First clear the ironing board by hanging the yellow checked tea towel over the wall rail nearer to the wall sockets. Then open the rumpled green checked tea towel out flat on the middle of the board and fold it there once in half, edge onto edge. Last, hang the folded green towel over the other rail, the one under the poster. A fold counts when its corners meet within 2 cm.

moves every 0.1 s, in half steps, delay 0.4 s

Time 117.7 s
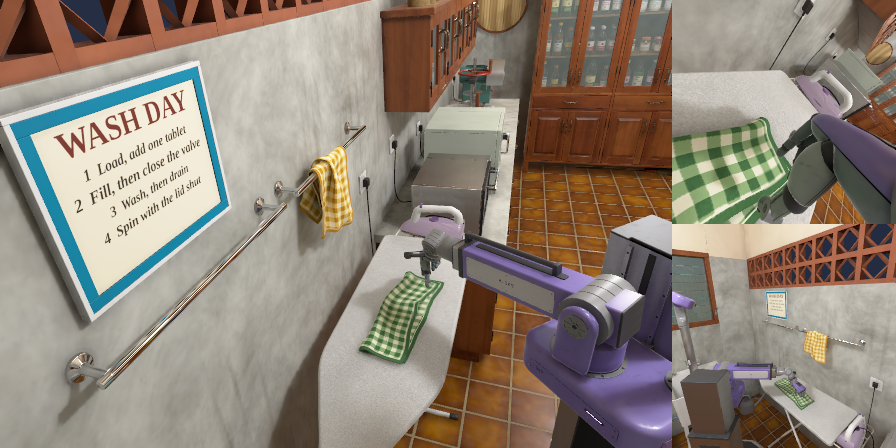C528 R557735572500600500513500599033t515500622i521565623m505532596r492531578l482532570e571682523

R516524482503530497500
R511524488502520499500
R505524493502510499500
R500524497
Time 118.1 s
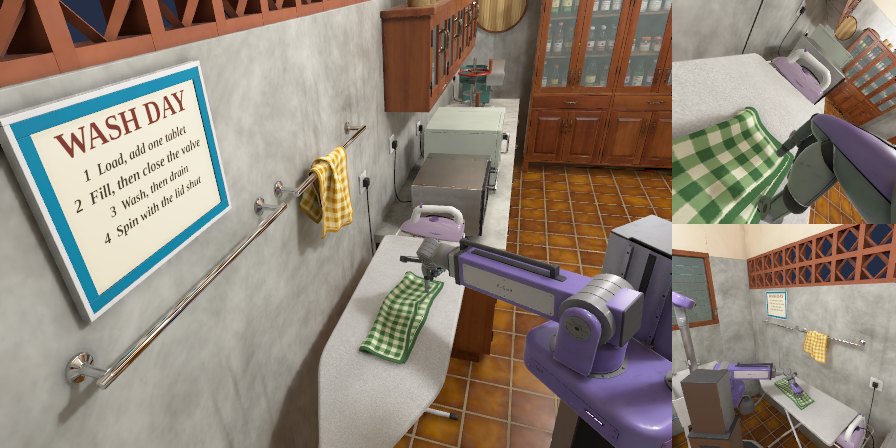C528 R560739568501600504538496592033t515500622i521565623m505532596r492531578l482532570e567686519

R499522498
R499518498
hold
hold
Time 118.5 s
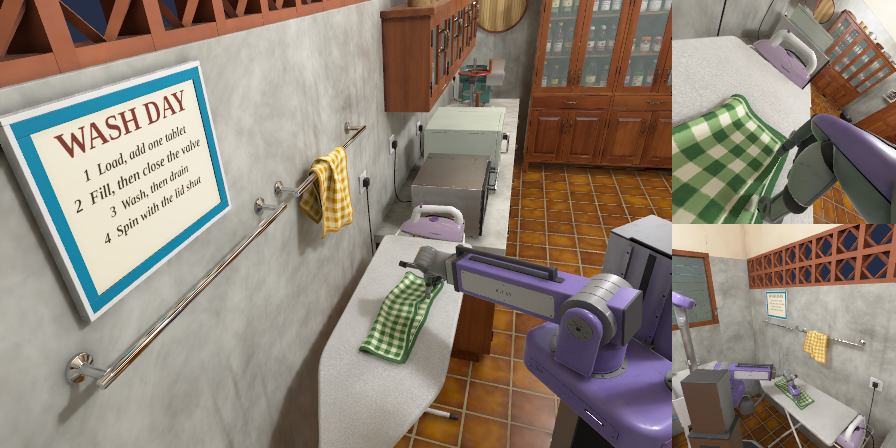C528 R562744566502600505549494587033t515500622i521565623m505532596r492531578l482532570e566691519

hold
Ri500511500
Ri500512500
Ri500513500
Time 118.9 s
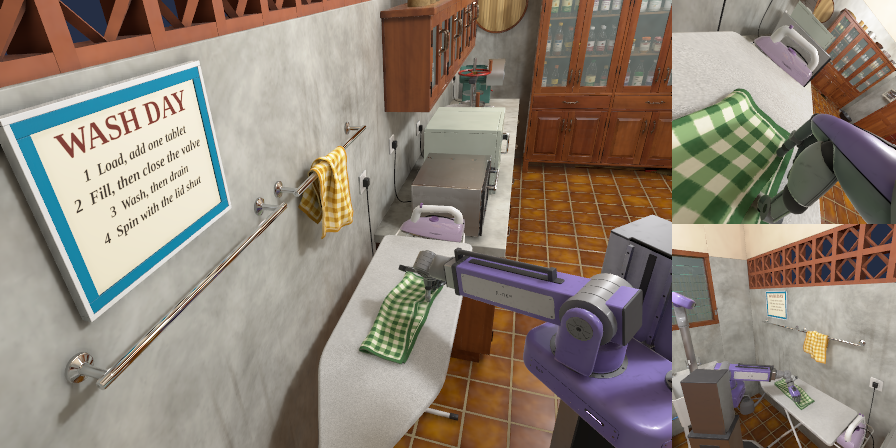C528 R562746566502600505549495587033t515500622i521566623m505532596r492531578l482532570e566692519

Ri500512500
hold
hold
hold
hold
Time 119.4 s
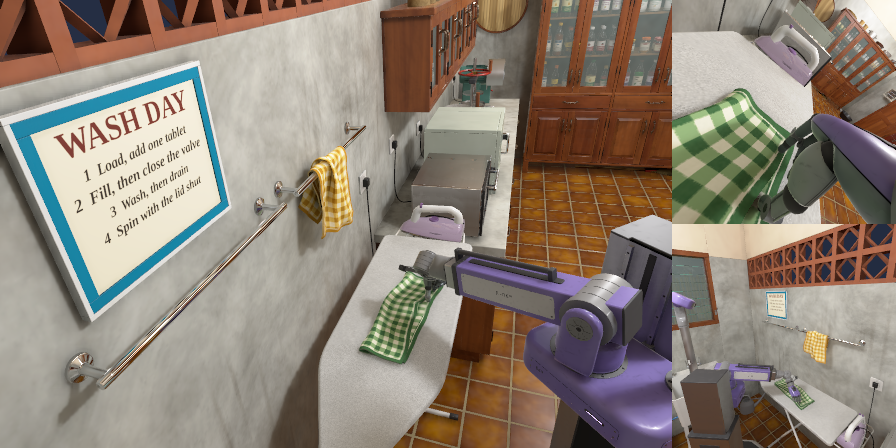C528 R562746566502600505549495587038t515501622i521576623m505532596r492531578l482532570e566692519

hold
R500492500t500503500i503497500m501536525
R501478502t500507500i503496500m501543527
R497466513500498500500t500510500i503495500
R492462525500492500500t500511500i501497500
R486464533499478498500t500511500
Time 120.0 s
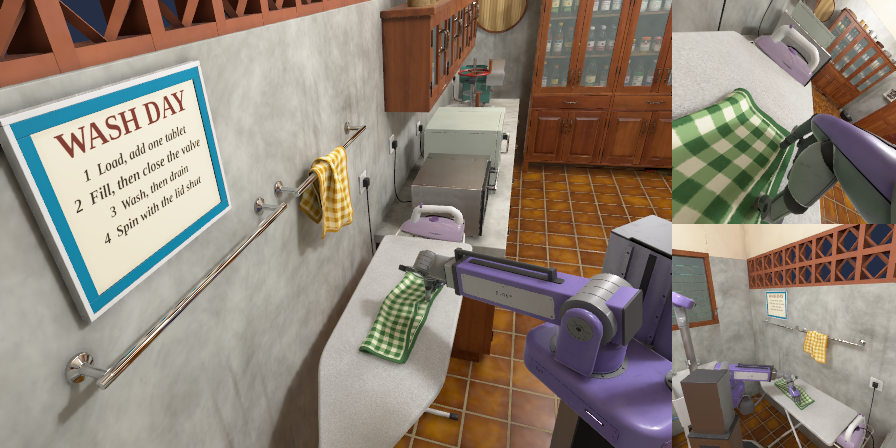C528 R562746566502600504549495587040t515501622i521580623m505533597r492531578l482532570e566692519

R483472533497464500500t500510500
R482480531496452501500t501515498i499491499m500492498r500500498l501500499
R481486527496446501500t500499500i500499500m500501500r500500499l500501500
R481486527496444501500t500498500i500501500m500502500
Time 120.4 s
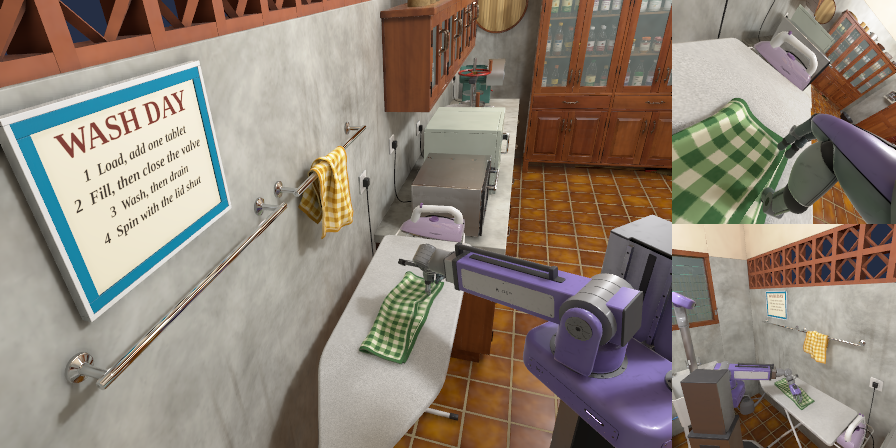C528 R561740570502600504546495589048t515512622i524575623m506574623r492531578l482532570e566686522

R478486526496442501500t499497501m500504501
R478488524496442501500
R480490520497440503500l501500501
R483490511500440506500
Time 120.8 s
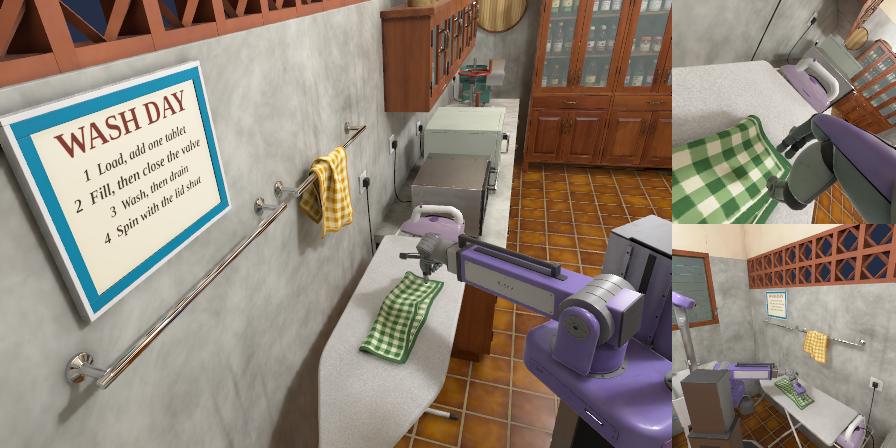C528 R557736576502600501513499599035t516521621i523571623m506572622r492531578l482532570e571683528

R485490504499442508500
R488492495501444510500
R490494488502444512500
R494496477504444515500
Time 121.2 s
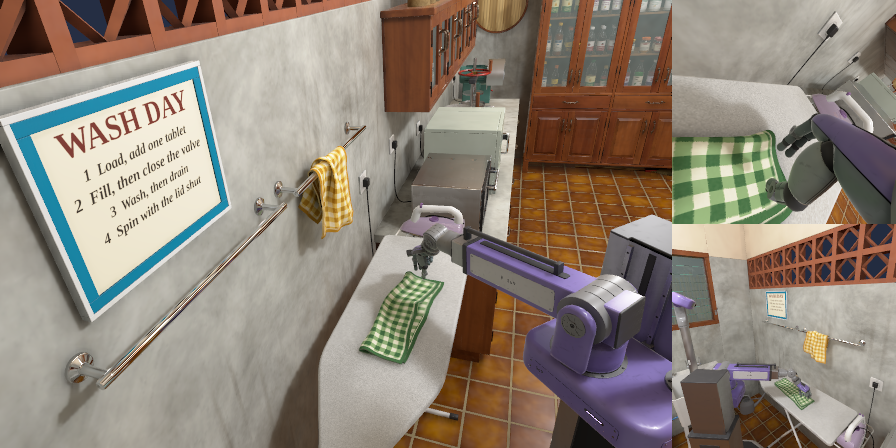C528 R553734581501600499472502596040t515520622i524575623m506575623r492531578l482532570e577681535

R497498469505444519500
R499500459506446523500
R500500453508446525500
R502500449508446525500
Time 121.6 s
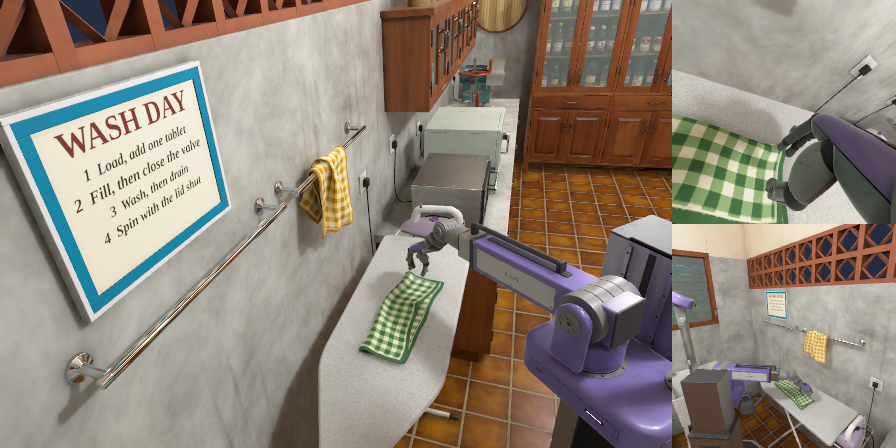C528 R550733579496600499437498577039t515520622i524575623m506575623r492531578l482532571e585681538

R503502448508448525500
R503502445508448525500
R502502446508448528500
R500502448506446526500
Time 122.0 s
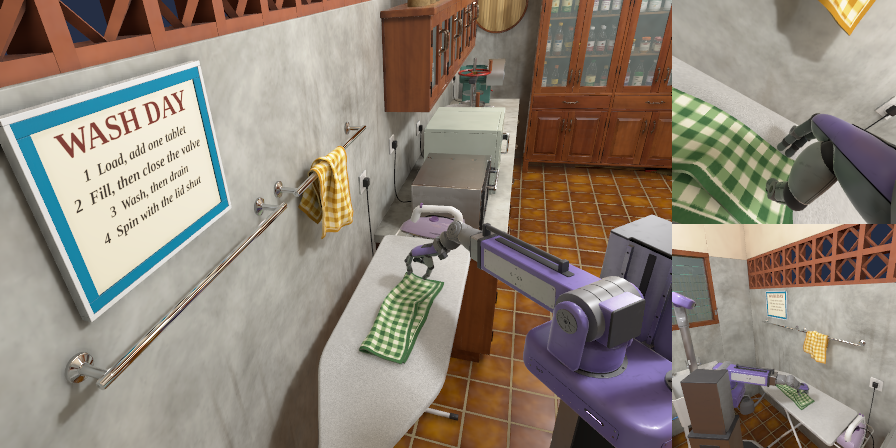C528 R549732571481598500414483547039t515520622i524575623m506575623r492531578l482532571e594685538

R503504451508448525500
R501506452506452523500
R501510457504458520500
R500522469503468513500
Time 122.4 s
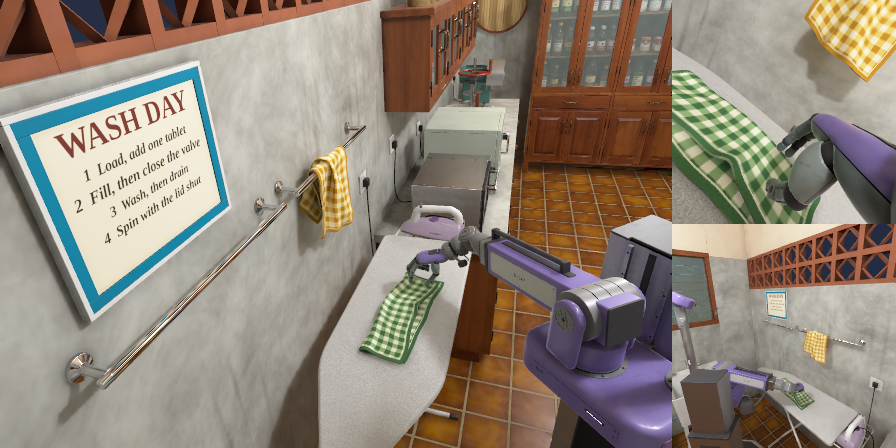C528 R549733561464593497407465512039t515520622i524575623m506575623r492531578l482532571e601692540

R500532482502480509500
R499524490
hold
hold
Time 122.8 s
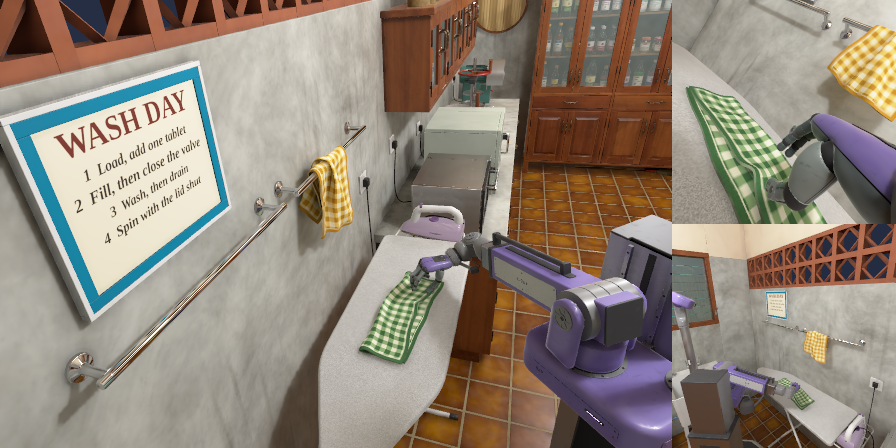C528 R549734552453588489414452481039t515520622i524575623m506575623r492531578l482532571e602698543

hold
R494508492500502500500
R488516486500506500500
R485518482500510500500
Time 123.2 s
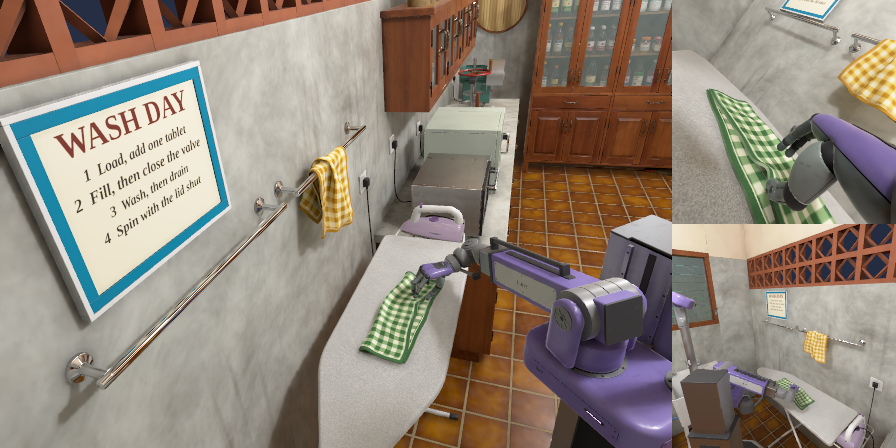C528 R549738550452586486417450476039t515520622i524575623m506575623r492531578l482532571e602702544

R484516484500510500500
R481510490
R478506492
R478502495
R479500497
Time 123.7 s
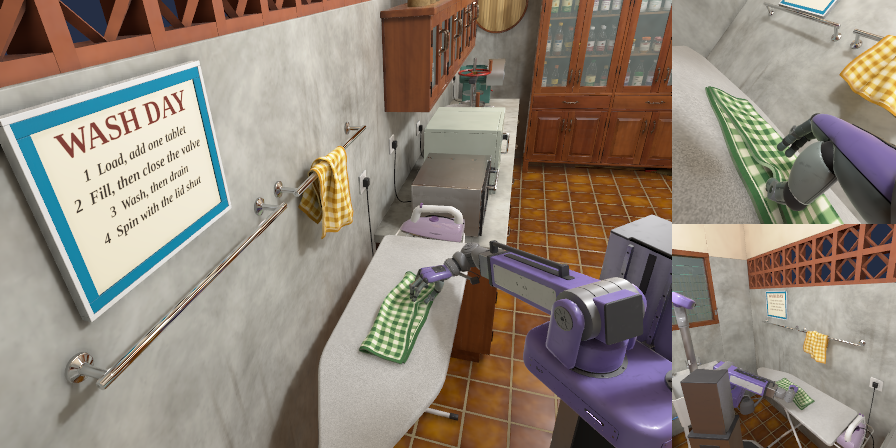C528 R547741548451586488416450480039t515520622i524575623m506575623r492531578l482532571e600704539

R480498498
R480498498
R479500500
R480500501
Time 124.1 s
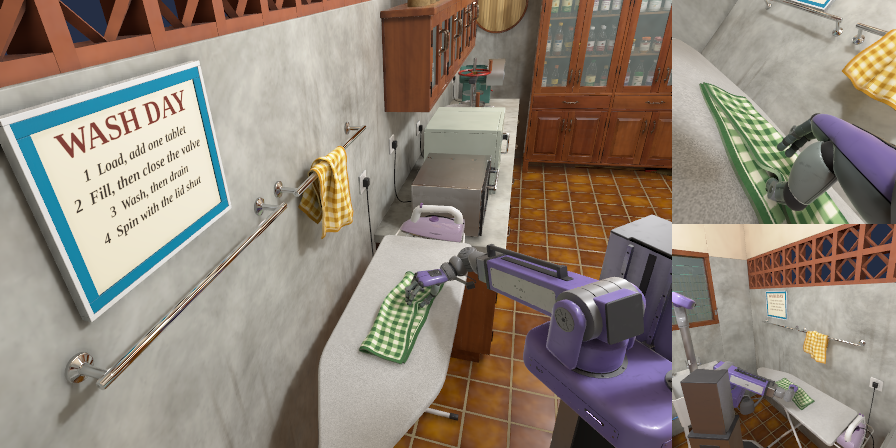C528 R543743547451586489416450481039t515520622i524575623m506575623r492531578l482532571e597705539

R487498500
hold
hold
R499500498
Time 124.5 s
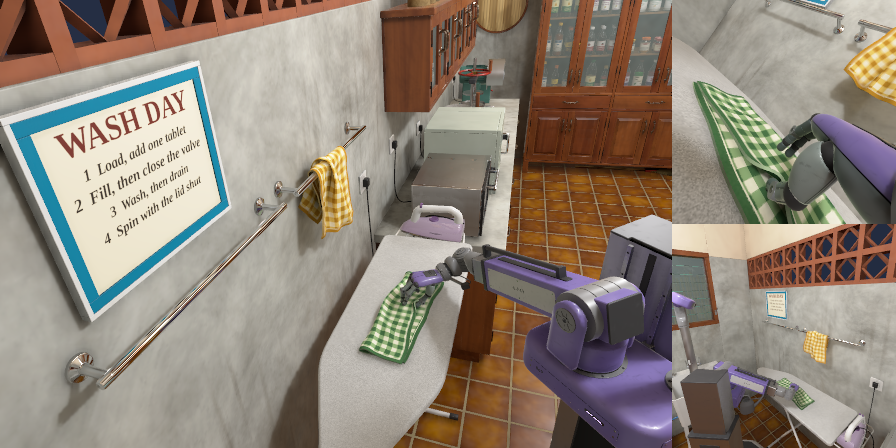C528 R539743547451586489416450481039t515520622i524575623m506575623r492531578l482532571e593705539

hold
Rt500504500i500498500m500496500
R503500500t500505500i500496500m500495500
R504502499t500505500m500495500
R504502499t500505500i500497500m500495500
R504502499t500504500i500497500m500495500
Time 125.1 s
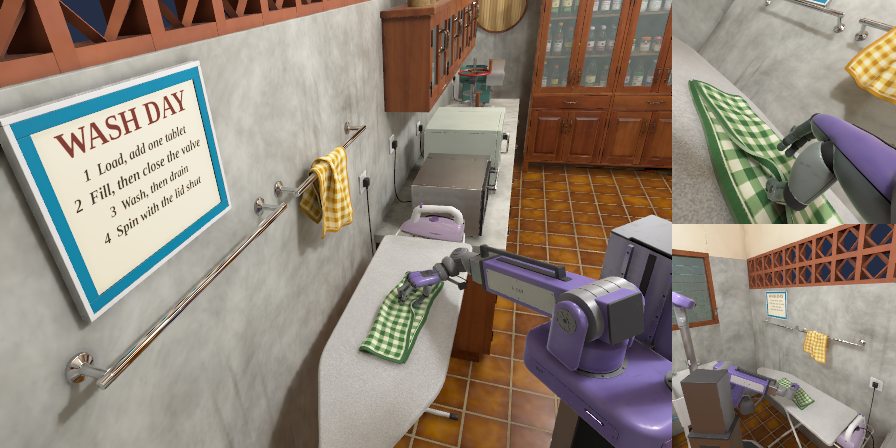C528 R537742547451586489416450481039t515520622i524575623m506575623r492531578l482532571e593705539

R506502500t500505500i500497500m500495500
Rt500505500i500497500m500495500
R503502500t500505500i500497500m500495500
R504502499t500505500i500497500m500495500
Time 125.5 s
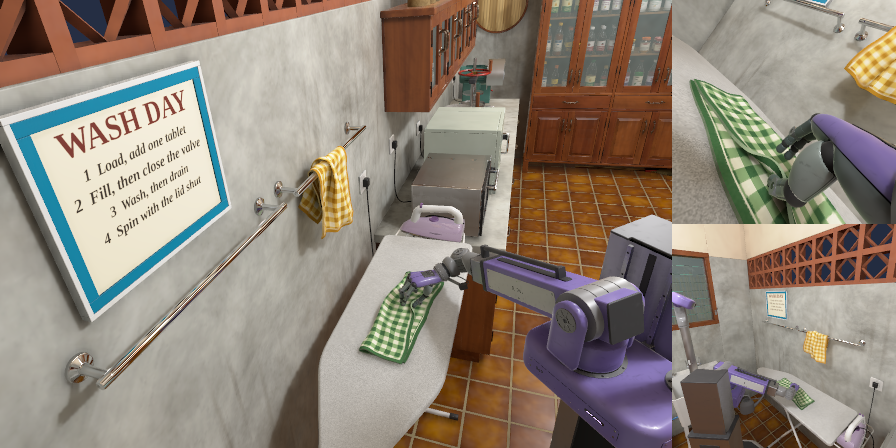C528 R538743547451586489416450481028t515526622i524570623m506568623r492531578l482532571e594706539

R504502499t500505500i500497500m500495500
R504502499t500505500i500497500m500495500
R504502499t500504500i500497500m500495500
R506502500t500505500i500497500m500495500
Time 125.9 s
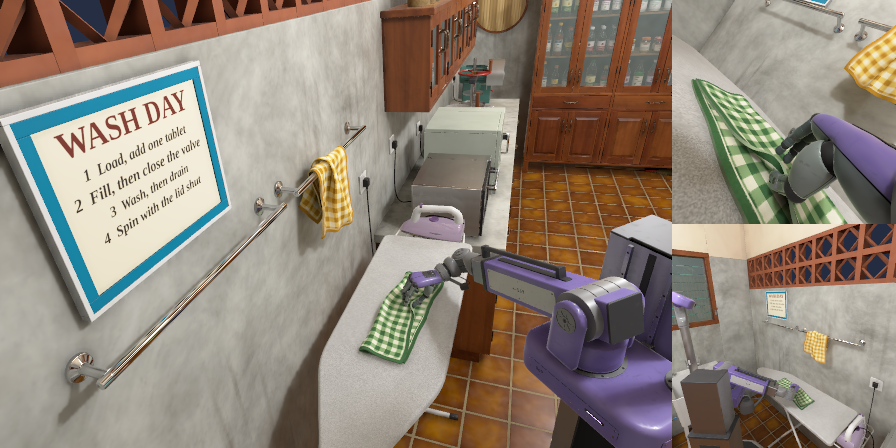C528 R539744548451586489416450481018t515531622i524567623m506562623r492531578l482532571e594706539

Rt500505500i500496500m500495500
R503500500t500505500m500495500
Rt500506499i500496499m500494499
Rt500507499i500495499m500493499
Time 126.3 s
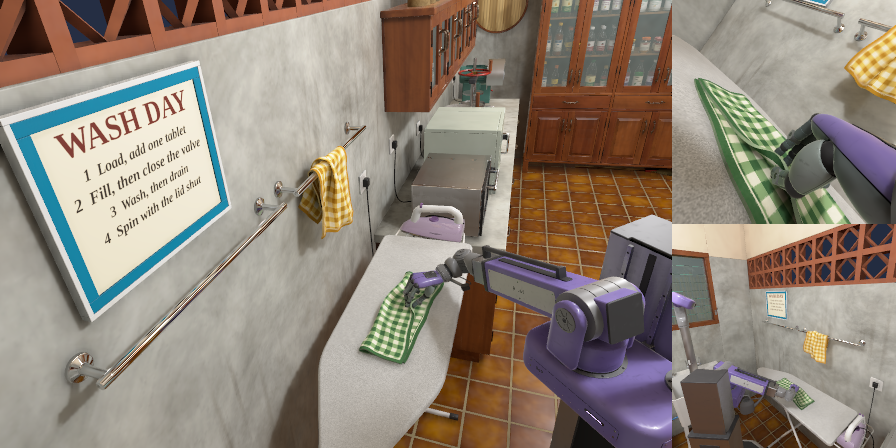C528 R540744548451586489416449481007t515537622i524563623m506556623r492531578l482532571e595707539

Rt500503498
R503496497t500503498i500499500m500496498
R512490495i500496499
R520488496i500495499
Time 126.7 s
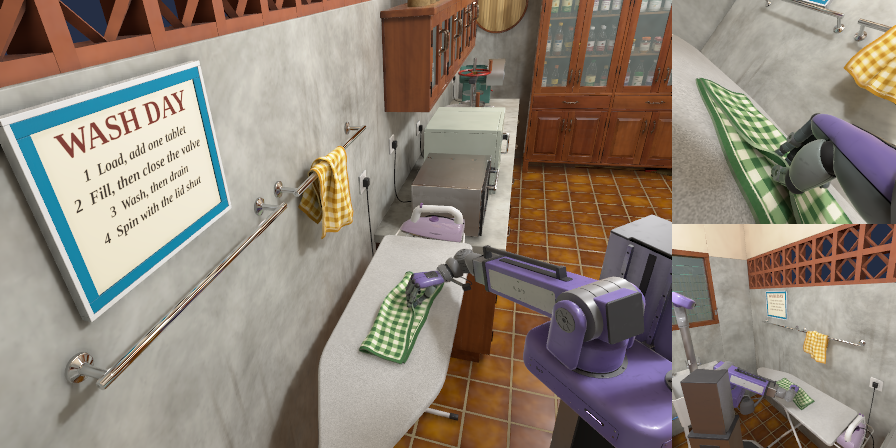C528 R541744548451586489416450481003t515538623i524559622m507554625r492531578l482532571e596707540

R527492495t500504499
R529498494i499494499
R530500496i499494498
R523502496
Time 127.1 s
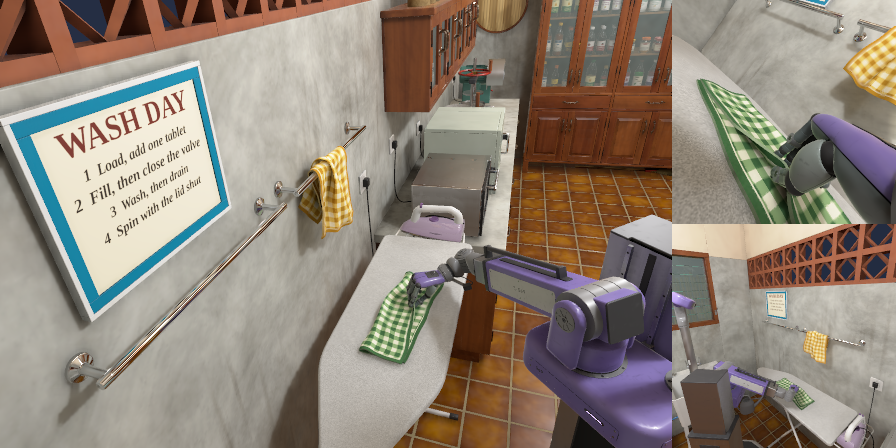C528 R543743547451586489416450481003t515537623i524557622m507553624r492531578l482532571e598706539

Rt501514495i498495498m498491496l501500500
R503500497t504531485i496487495m497482491r500499496l501499497
Rt507544471i494479490m496475484l501499496
Rt509547466i493477488m496473482r500499496l502499496
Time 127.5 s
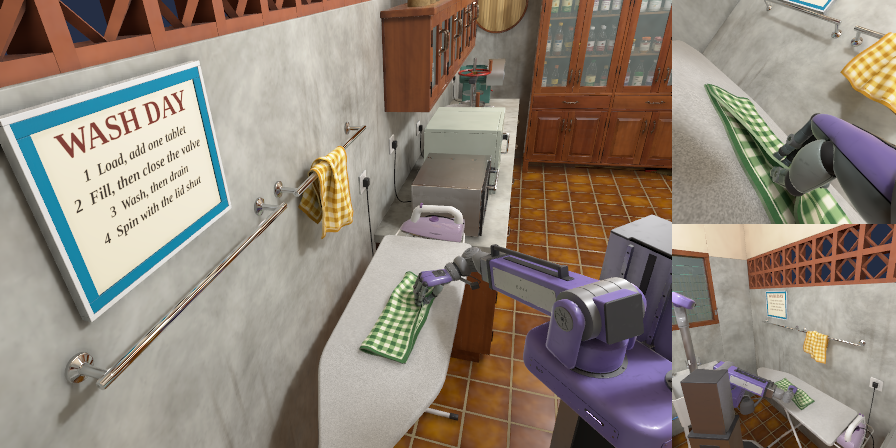C528 R549743547451586489416449481002t515536623i524553621m507553624r492531578l482532571e603705538

Rr500499496l502500496
Ri494478488r500499496l502500496
Rt508547466r500499496l501499496
Ri493477488m496474483r500499496l501499496
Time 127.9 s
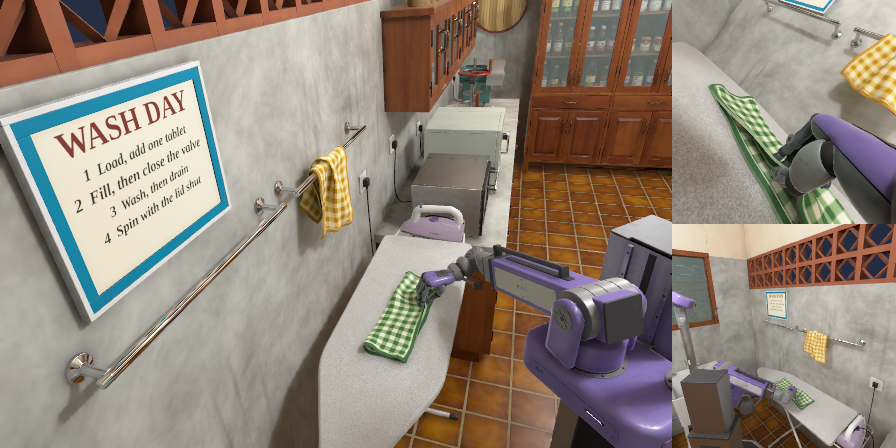C528 R550743547451586489416449481000t515537623i524551620m507552624r492531575l482531567e603706538

Rr500499496l500499496
R499498498t507545470i494479489m496476484l500500498
R495498497t504528484i498493496m499491492r500500502l500500502
R492498496t500499497i500513502m500515500r499502505l500501505
R492498496t499483499i501521502m500522499r499501506l499502510
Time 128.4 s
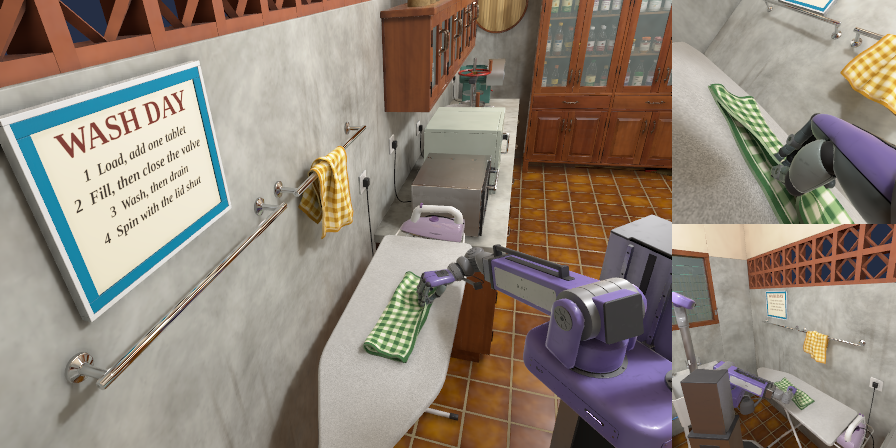C528 R550743547451586489416450481000t515537623i524552620m507551624r492529570l484530560e603705538

R493496498500502500500t499479500i500523502m498522500r500501505
R493496504t499481501i499514501m498515499r500501503
R494498508500502500500t500493500i499505500m499506500r500501502
R495498512500502500500t500499500i499499500m499501500l500501502
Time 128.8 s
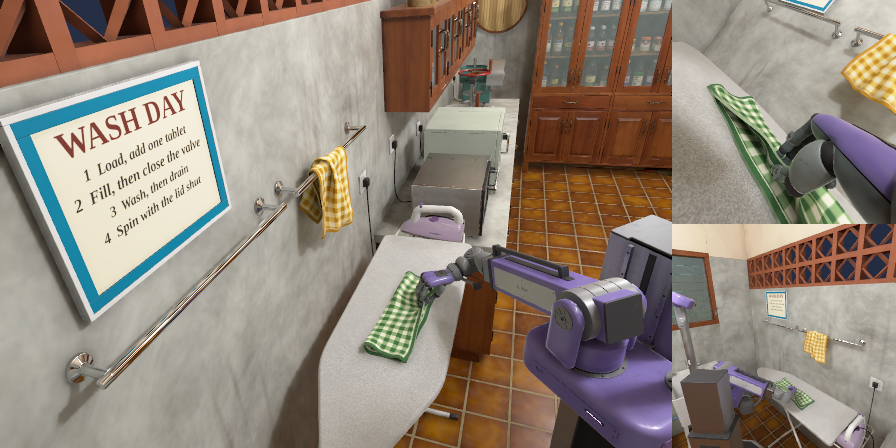C528 R548743546451586489416450481010t516537621i524563622m508562623r491530573l483531564e602705538

R494498515500504500500i500499500
R494498521500508500500
R494498524500510500500
R493498526500512500500
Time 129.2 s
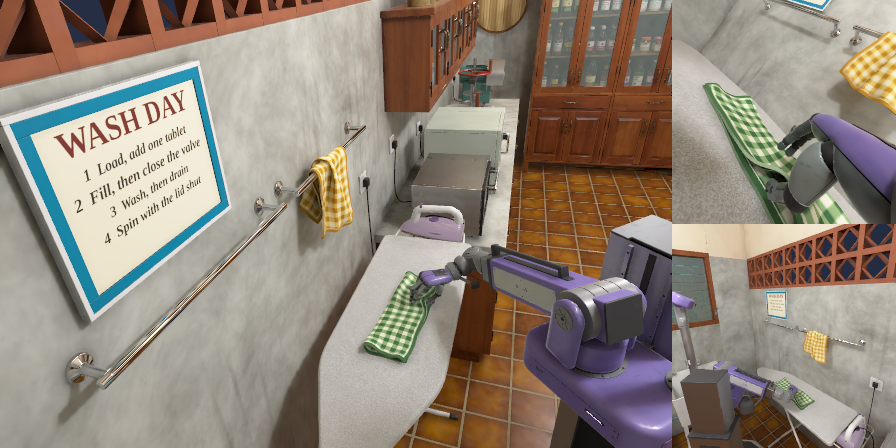C528 R547742548451586489415450483041t515519622i524576623m506576623r492531578l482532569e601705539

R496498529502514499500
R502498530502516499500
R507498530500520500500
R511498532500520500500
